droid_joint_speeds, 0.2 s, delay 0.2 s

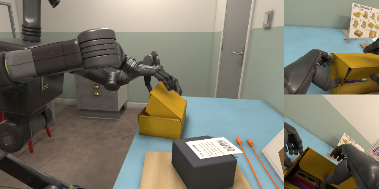R joints 112 9 -101 106 37 -103 109, 556 8 141, 47 -12 -87, 84 -22 49, 62, tips 15 8 125, 21 84 125, 4 86 125, -12 82 122, -27 84 109. L joints 59 35 -32 94 71 -67 45, 594 111 87, -11 -70 -70, -99 10 6, 50, tips 15 -14 124, 21 -79 125, 4 -79 125, -13 -80 122, -28 -82 110. Torso joints 181. Base. Camera 508 -766 356, -4 96 -29, 100 4 0

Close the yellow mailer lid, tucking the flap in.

[0.00, 0.00, 0.00, 0.00, 0.00, 0.00, 0.00, 0.58, 0.000, 0.006, 0.000, 0.000, 0.000, 0.000, 0.000, 0.000, 0.000, 0.000, 0.000, 0.000, 0.000, 0.000, 0.000, 0.00, 0.00, 0.00, 0.00, 0.00, 0.00, 0.00, 0.43, 0.000, 0.000, 0.000, 0.000, 0.000, 0.000, 0.000, 0.000, 0.000, 0.000, 0.000, 0.000, 0.000, 0.000, 0.000, 0.000, 0.000, 0.000, 0.00]
